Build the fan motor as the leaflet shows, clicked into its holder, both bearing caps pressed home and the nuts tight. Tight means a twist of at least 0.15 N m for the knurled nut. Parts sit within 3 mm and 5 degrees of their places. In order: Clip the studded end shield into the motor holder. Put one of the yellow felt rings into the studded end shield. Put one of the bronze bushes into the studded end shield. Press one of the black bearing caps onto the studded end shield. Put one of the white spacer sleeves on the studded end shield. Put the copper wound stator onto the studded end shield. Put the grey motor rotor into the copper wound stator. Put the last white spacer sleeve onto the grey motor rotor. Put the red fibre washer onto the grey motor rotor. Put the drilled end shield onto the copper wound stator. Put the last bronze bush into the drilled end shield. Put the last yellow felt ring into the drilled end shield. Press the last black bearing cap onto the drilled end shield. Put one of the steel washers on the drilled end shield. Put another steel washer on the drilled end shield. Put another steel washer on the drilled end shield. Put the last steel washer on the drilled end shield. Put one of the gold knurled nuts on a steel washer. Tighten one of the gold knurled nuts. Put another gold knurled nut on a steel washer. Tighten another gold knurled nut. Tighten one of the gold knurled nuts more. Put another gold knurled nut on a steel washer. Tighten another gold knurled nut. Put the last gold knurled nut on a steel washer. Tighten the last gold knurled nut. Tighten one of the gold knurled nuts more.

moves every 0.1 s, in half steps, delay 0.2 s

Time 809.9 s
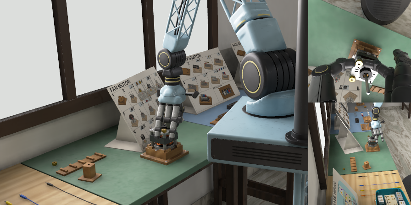C517 R512653669500600500460500408019t500477658i530603673m500519660r470601674e548480631

Rt500495500m500504500
Rt500496500i500501499r500501499
Rt500499500i500511493m500502500r500512492
R500498500500494500500t500501500i500512492r500514491
R500498500500466500500i500512492m500501500r500516489
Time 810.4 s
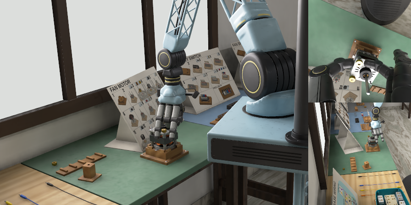C517 R512653669500600500460500408026t500473658i530606671m500522660r470604672e548480631

R500500500500436500500i500506495r500513490
R500500500500422500500i500505496
R500500500500420500500i500508493r500505495e526504514
R500500500500420500500
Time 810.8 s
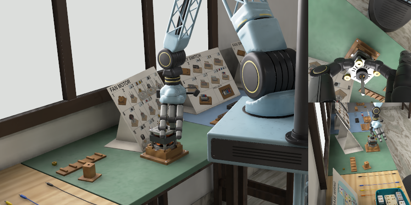C517 R512653669500600500499500400025t500474658i530618663m500523660r470622660e552481634

R500500500500426500500r500502498
R501500502501456502500
R500500500501486502500i500501499
hold
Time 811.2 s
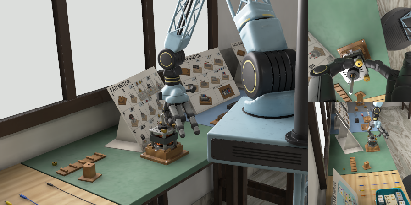C517 R513653669500600500547500412025t500474658i530624657m500523660r470625657e558482637

hold
R500500500t500502500m500498500
Rt500505500m500495500
Rm500495500
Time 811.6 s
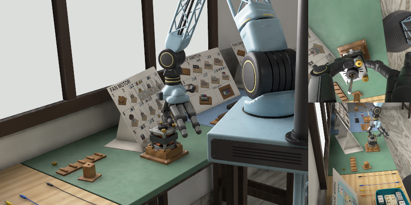C517 R513653669500600500548500412025t500475658i530625657m500523660r470625657e558482637

Rt500504500m500495500
Rt500498500m500495500
Rt500500499m500498498r500499501
Rt500502498i500495504m500495496r500496504
Rt500506497i500493506m500492495r500493506
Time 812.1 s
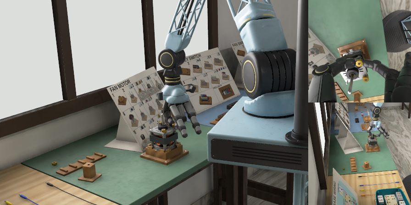C517 R513653669500600500548500412017t500477658i530625657m500517661r470625657e558482637

R500500500500504500500i500492506r500493506
R500500500500532500500i500492506m500491496r500492506
R500500500500564500500t500505498i500492506r500492506
R500498500500578500500i500492505r500492506
